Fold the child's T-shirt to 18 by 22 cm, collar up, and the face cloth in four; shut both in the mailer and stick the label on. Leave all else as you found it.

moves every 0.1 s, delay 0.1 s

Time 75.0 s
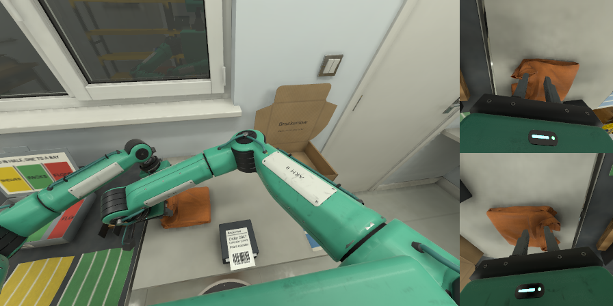C542 R436640320521593530404526487032e512569333 L432640352527596496596474513033e359593283

R513494501500501504500 L513494501499500503500
R520492503500500506500 L520492502499500505500
R525492503499500507500 L525491502499500507500
R528492502498500507500 L528491502500500508500
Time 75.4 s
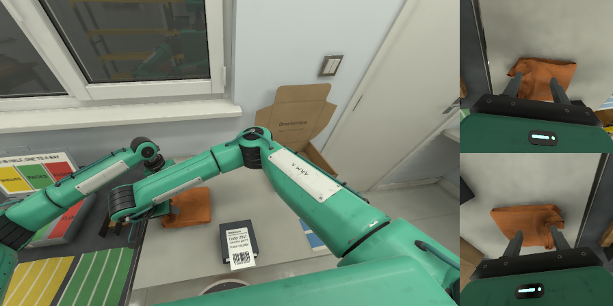C542 R440638321518594530403522487059e518568337 L435638352524597495596477513060e363593287

R530493502499500508500 L530493502500500509500e524494529
R532495503499500509500 L532495503499500510500
R535498504498500509500e551507511 L534497503499500510500
R536500504498501510500e553508508 L536499503499500510500
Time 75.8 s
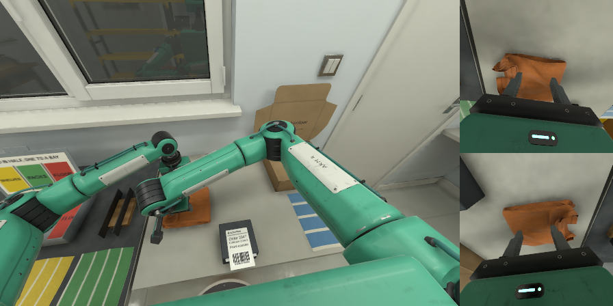C542 R453635322505596529401509487059e536567343 L449635354510599494599491513060e373591299

R535503503498500510500 L535502503498500511500
R533505502499500510500 L534504503498500510500
R532506502499500510500 L532506502499500510500e537488525
R529506502499500508500 L528506502500500509500e533484522
